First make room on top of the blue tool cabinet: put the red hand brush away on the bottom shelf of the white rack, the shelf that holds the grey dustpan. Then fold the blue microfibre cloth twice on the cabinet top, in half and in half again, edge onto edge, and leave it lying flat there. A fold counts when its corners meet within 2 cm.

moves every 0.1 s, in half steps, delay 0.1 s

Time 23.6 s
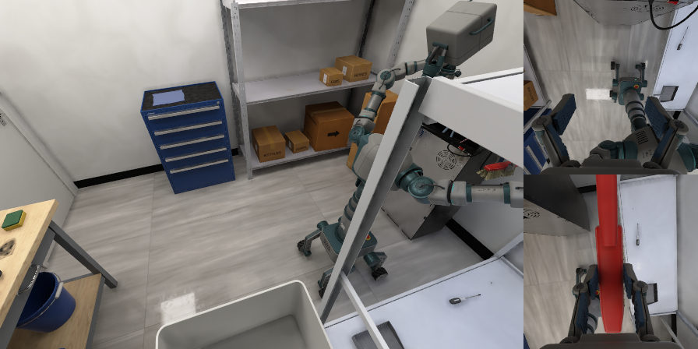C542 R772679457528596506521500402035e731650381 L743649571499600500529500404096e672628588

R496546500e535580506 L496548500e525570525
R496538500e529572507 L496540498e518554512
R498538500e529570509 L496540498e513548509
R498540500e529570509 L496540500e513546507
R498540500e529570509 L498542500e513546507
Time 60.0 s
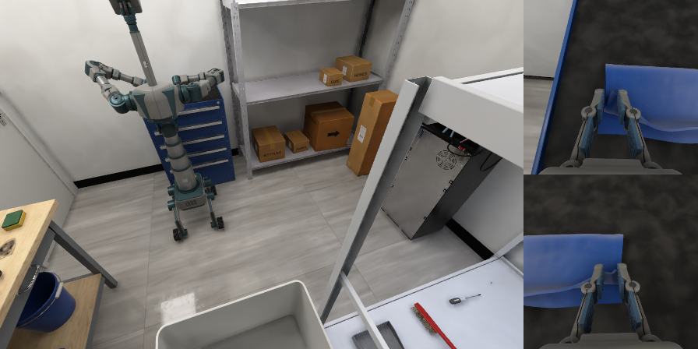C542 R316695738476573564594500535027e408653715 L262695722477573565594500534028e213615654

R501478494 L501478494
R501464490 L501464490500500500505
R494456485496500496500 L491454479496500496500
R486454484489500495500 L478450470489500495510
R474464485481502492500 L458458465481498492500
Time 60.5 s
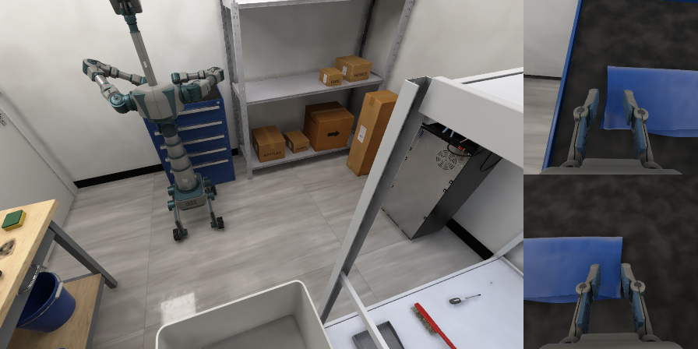C542 R316689736477574563594500535030e407649715 L261689719477574563594500534036e212611650

R462478486473502491500 L439468461473498491514
R454484485471500489500 L431474458469500490500
R454486485471500489500 L428476454468500488516
R456488485468500488500 L426476452468500488500e462514434
R456486485468500488500 L428476452468500488517
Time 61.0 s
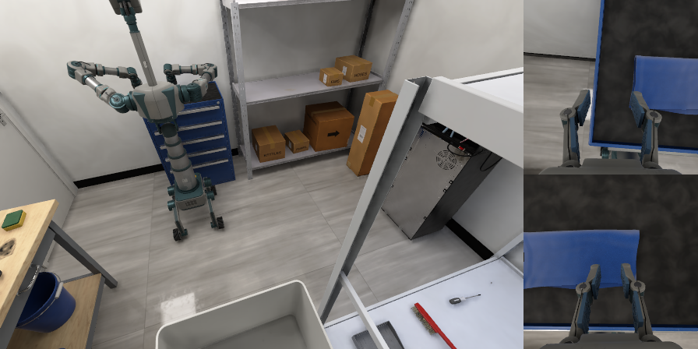C542 R305683732486590540594500534030e390643719 L244679708485590541594500534070e198611627

R456486485471500489500 L430474454467500490500
R458488485471500489500 L430474456467500490515
R462488486473500491500 L435476457469500490500
R466488488475500491500 L441478461471498491507
R475490491481500494500 L458482469477498495500
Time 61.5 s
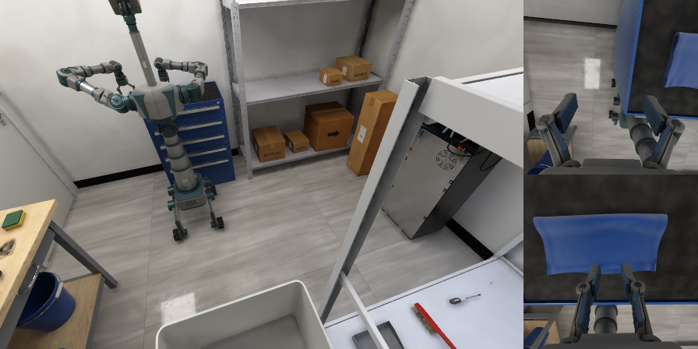C542 R292680729496599513594499534030e372641719 L224673696496599514594499534094e191616616

R485494494488500497500 L473488479486500498500
R498496496494500499500 L489492489492500499500
hold
R504496498
hold
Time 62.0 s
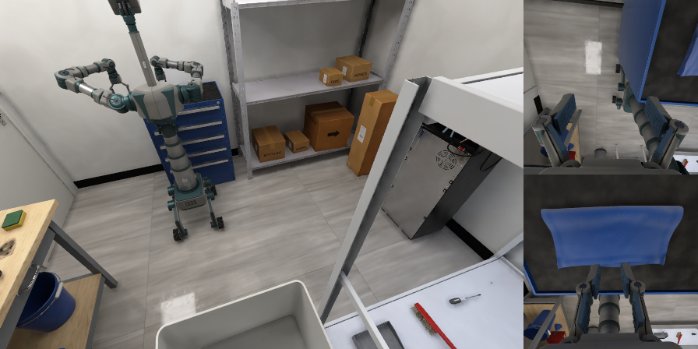C542 R289679728499600504594499534030e369641719 L219671693499600504594500534096e191617615

hold
hold
R504498500 L502498500
hold
R504498500
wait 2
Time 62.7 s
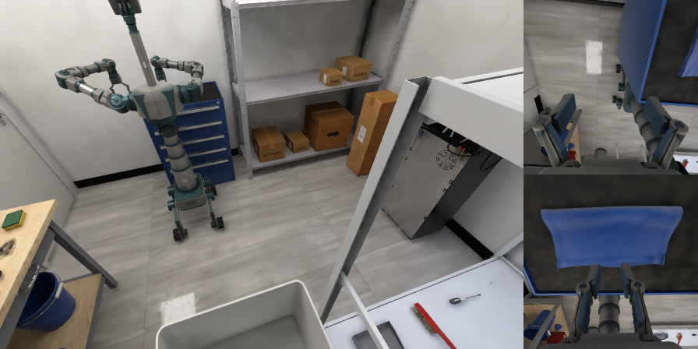C542 R289679728499600505594500534030e369641719 L219672693498600504594500534096e191617615

R492502497500502498500
R475506493
R454514489500502496500
R438520485499502494500
R425524483499502492500
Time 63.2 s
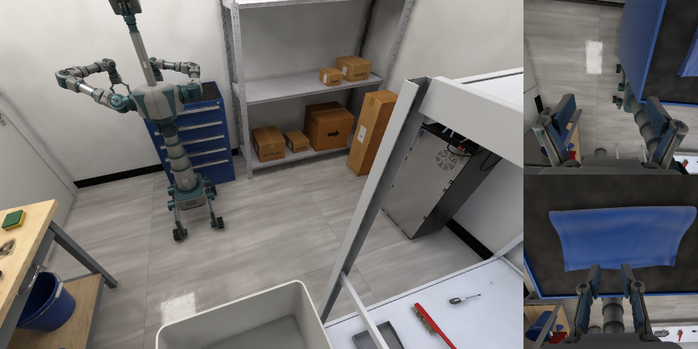C542 R280683726503600503594496533030e358642717 L219672693498600504594500534096e191617615

R419526483501502492500
R425528483501502494500
R438532483502500496500
R458540489502500498500 L506496499
R477546495
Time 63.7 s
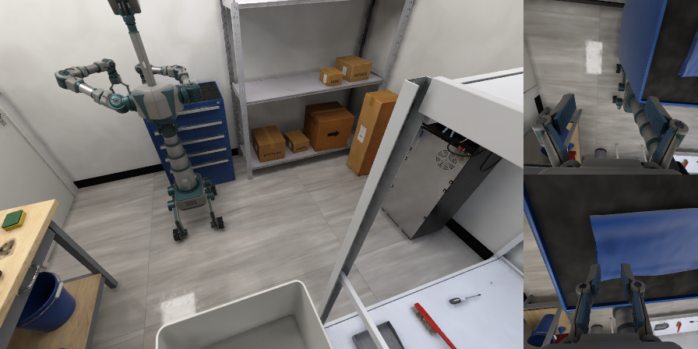C542 R261693722510599503594490531030e336645708 L219672693498600504594500534096e191617616

R494544499500500500500
R502540500
R504532498
R504524498
R504516498
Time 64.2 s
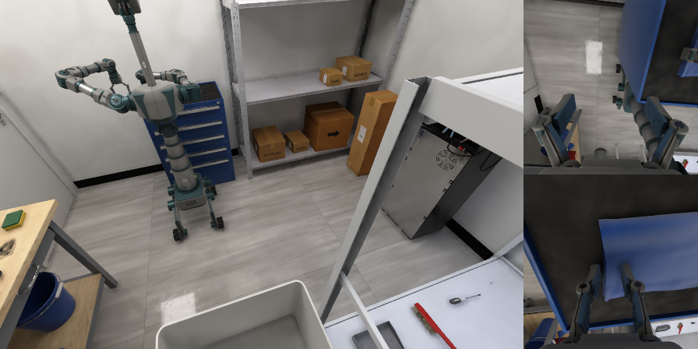C542 R259703722510599503594490531030e334650707 L219672693498600504594500534096e191617616

R504510498
hold
hold
R504508500500500500497
R504506500500500500492
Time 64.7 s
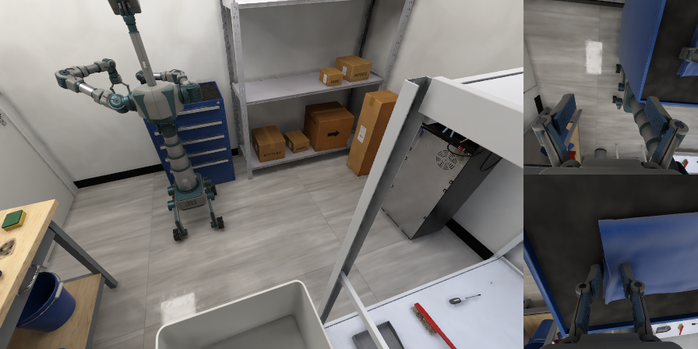C542 R259703722510599504594489531030e334650707 L219672693498600504594500534096e191617616

R508504499
R508504499498500502492
R508504501
R508504499498500502494
R510504499
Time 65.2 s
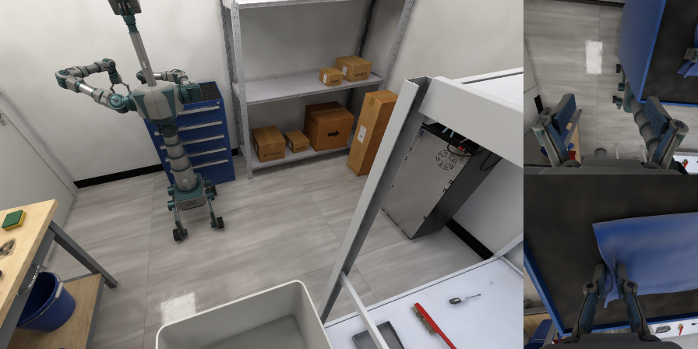C542 R261703723510599503594490531012e336650708 L219672693498600504594500534096e191617616

R510506499500500500494
R510506501500500500494
R510504501
R510504501
R510504501
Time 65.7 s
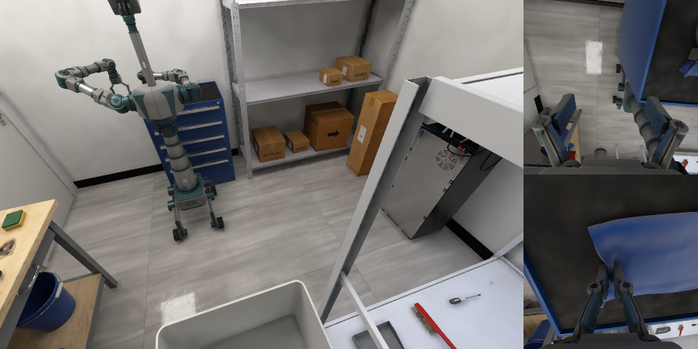C542 R262703723509599504594490531007e337650709 L219672693498600504594500534096e191617616

R512500503
R514492502498500502500
R523476505497500506500
R529460507497500508500
R533448508497500508500
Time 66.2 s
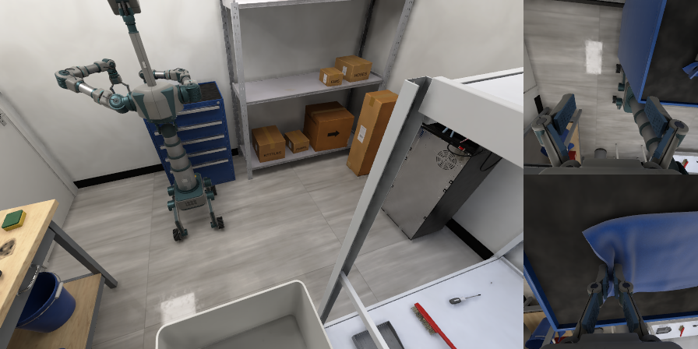C542 R266699724506600502595494532006e344649712 L219672693498600504594500534096e191617616

R535444508497500508500
R527454505497500508500
R518472502
R508486501498500502500
hold
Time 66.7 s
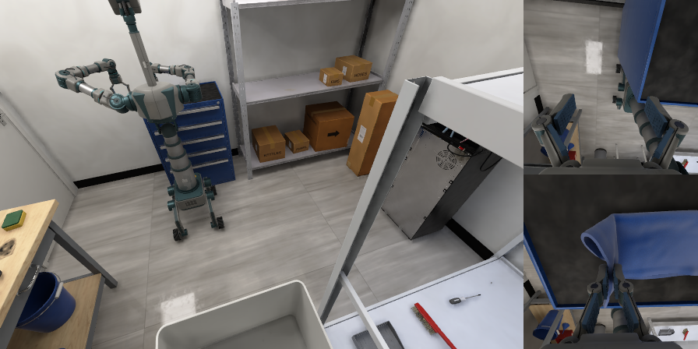C542 R272689726500600500595500532006e351645715 L219671693498600504594500534096e191617616

hold
hold
R506496497
R512492501498500504500
R521488506497500508500
R537482510495502513500
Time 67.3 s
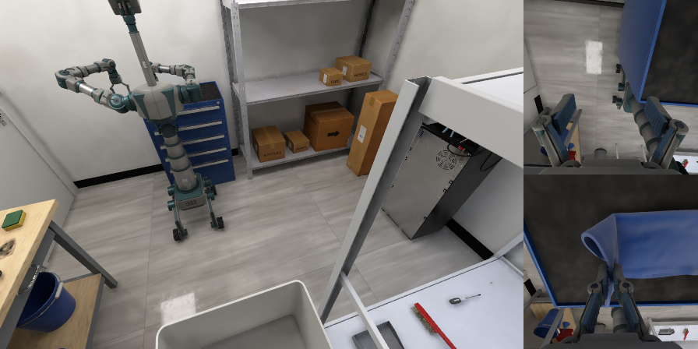C542 R272689726499600500595501532006e353645716 L219672693498600504594500534096e191617616

R550476512494500519500
R558472515493500523500
R560474515491500523500
R558482515491500525500
R552492514489500527500
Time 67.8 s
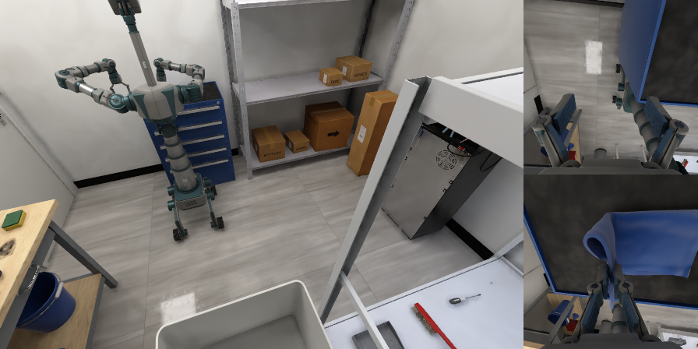C542 R286683731479598493593522531006e378649720 L219672693498600504594500534096e191617616

R548502512487500530500
R544510513489500529500
R544514511490500531500
R544514511488500534490
R544516511488500534500
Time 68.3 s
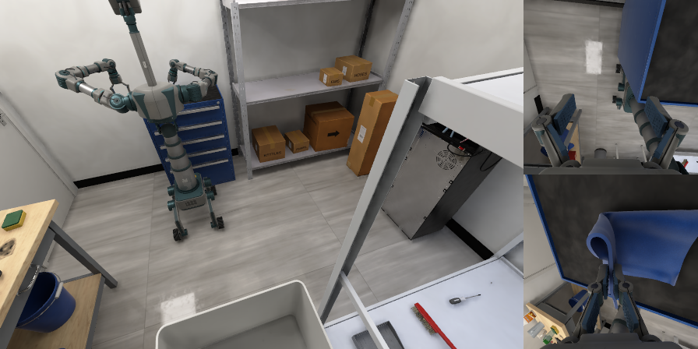C542 R299685735452586484582550527006e400661717 L219672693498600504594500534096e191617615

R544518511490500531500
R544524511490500533500
R544532513490500533500
R542538511490500531500
R537538510489500527500
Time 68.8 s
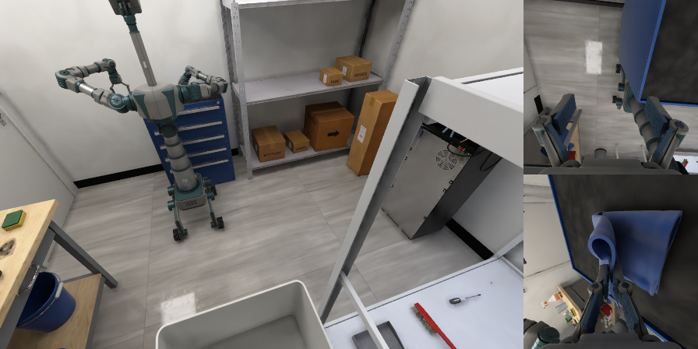C542 R309691738431568477565573521005e414672710 L219672693498600504594500534096e191617615

R527530507492500521500
R519518504496500515500
R508508501
hold
hold
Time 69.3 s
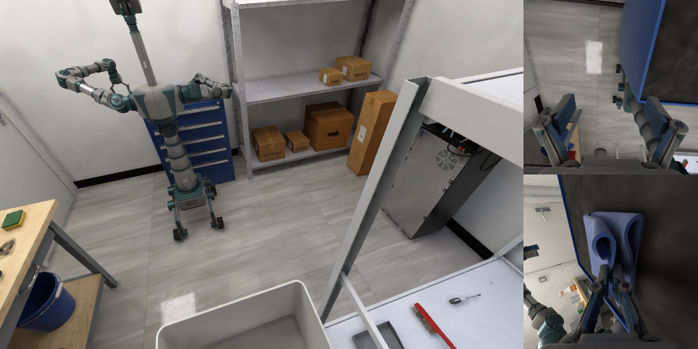C542 R316699740420554474552584516005e421680704 L219671693498600504594500534096e191617615

R502496496500500502500
hold
hold
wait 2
R500496498
R498496498
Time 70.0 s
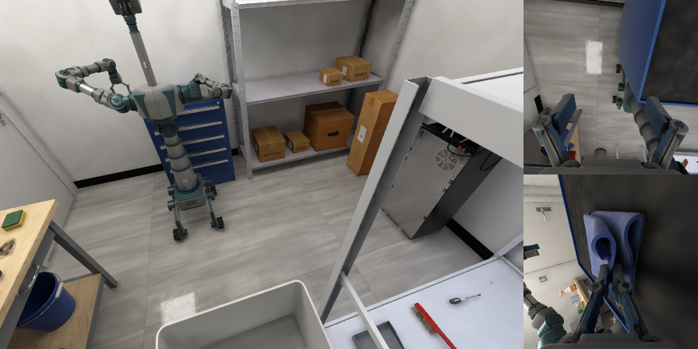C542 R316699740420554474551584517005e421680703 L219672693498600504594500534096e191617615

hold
hold
hold
hold
R500496496500500500510
R500492496500500500508
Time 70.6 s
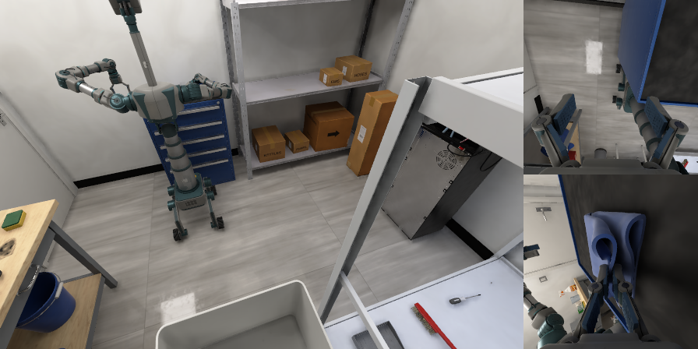C542 R315699740420554474551584517006e420680704 L219672693498600504594500534096e191617615

R498490496500500500510
R500490498
R502492498500498500509
R512490501
R523488505
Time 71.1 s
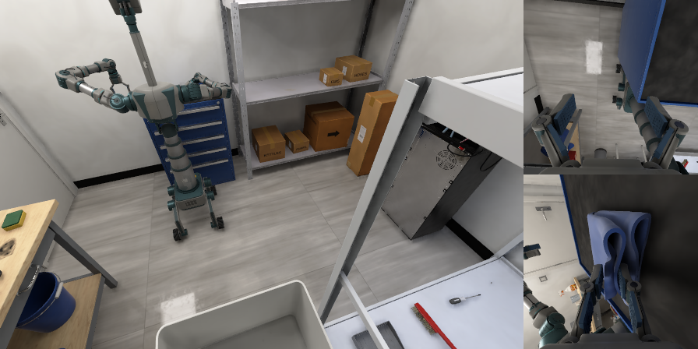C542 R316697740420554473552584517022e420680704 L219672693498600504594500534096e191617615

R531480508
R535472510
R527458507
R517444504502500498505
R506442497503500494500
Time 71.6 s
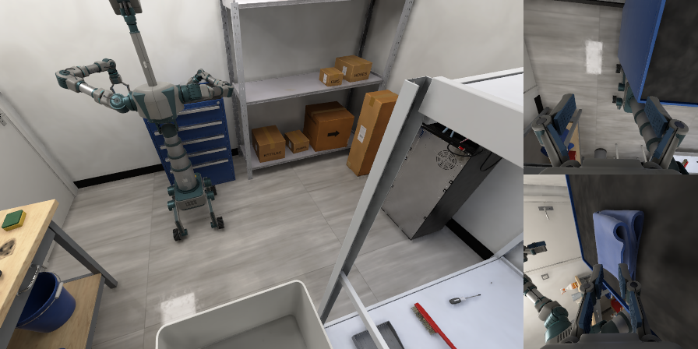C542 R322689742420554473552584517022e424677703 L219672693498600504594500534096e191617615

R499448492505500487512e492462515
R495460489508500479500
R494470485511500473511
R494476483512502468500
R496476484512502468512
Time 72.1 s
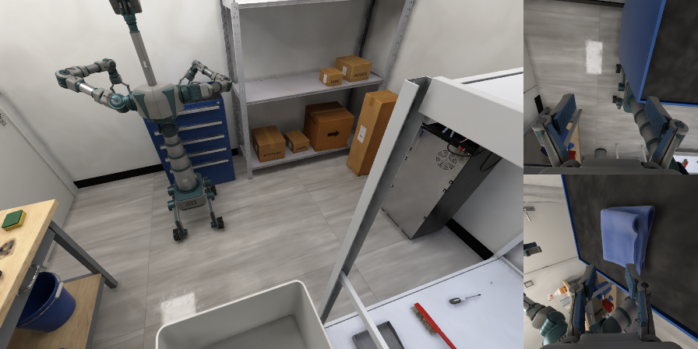C542 R322678740434572479568569523046e420665708 L219672693498600504594500534096e191617616

R496476484512500468500
R494476485512500468511
R494478485512500468500
R496476484512500468511
R496476484512500468500
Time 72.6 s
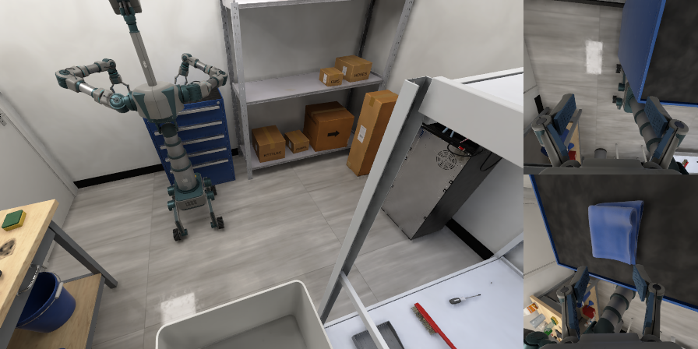C542 R320673736456589488584546529067e413656712 L219672693498600504594500534096e191617616

R496476484512500468512
R496476484512500468500
R496474484512500468511
R496476484513500470500e453446508
R496478486511500473505e462438500 Le500502504
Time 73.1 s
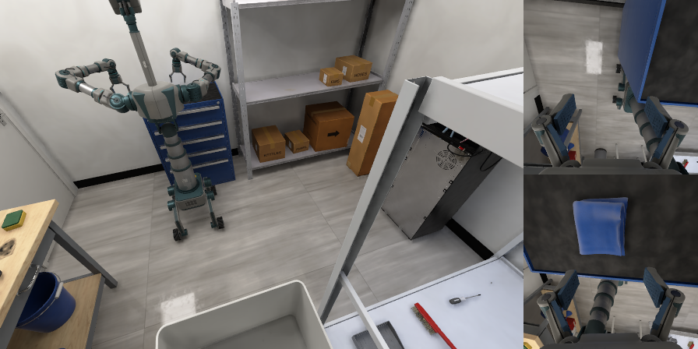C542 R318667732487599500594512532093e399641717 L219672693498600504594500534096e191616616

R499482488508500479500e471448497
R501490492505500487500e478472499
R500490496504500496500e488484499
hold
R504498500500500500500
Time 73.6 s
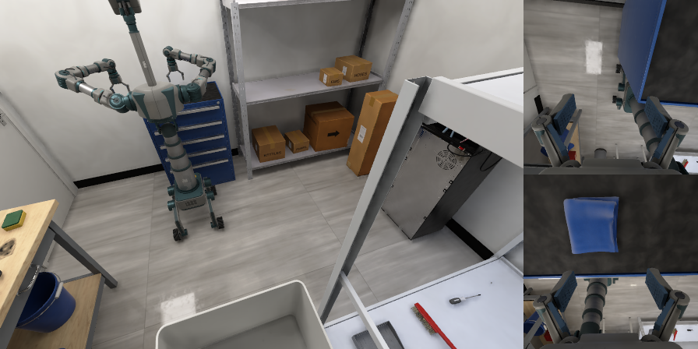C542 R318664731498600505595500532096e395633716 L219672693498600504594500534096e191617616

R504498500
hold
hold
hold
hold
